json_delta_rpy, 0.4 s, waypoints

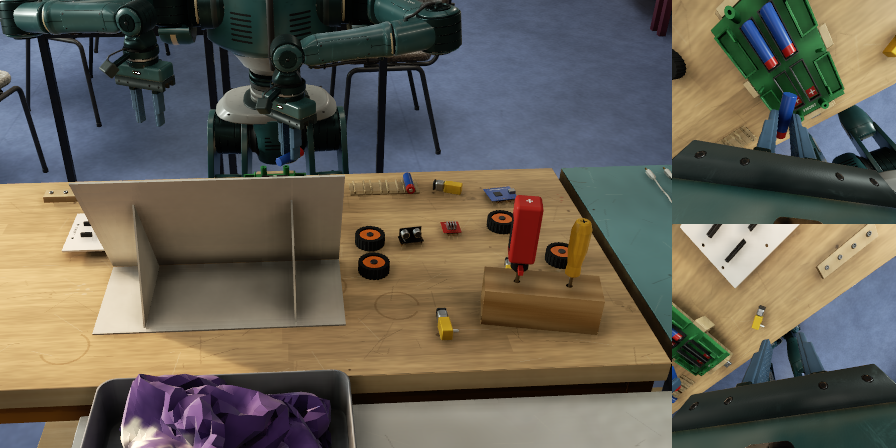R 321 -251 173, 0 0 -100, -43 -91 0, 35. L 378 34 116, 0 0 -100, -73 -68 0, 17. Base. Camera 1807 39 844, -84 5 -54, 6 100 0

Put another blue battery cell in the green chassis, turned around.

{"right": {"position": {"x": -0.2, "y": 0.1, "z": -0.3}, "rotation": {"roll": -0.1, "pitch": 0.0, "yaw": 0.0}}, "left": {"position": {"x": 5.7, "y": -28.0, "z": -0.7}, "rotation": {"roll": -0.1, "pitch": 0.1, "yaw": 25.1}, "grip": 0.12}}
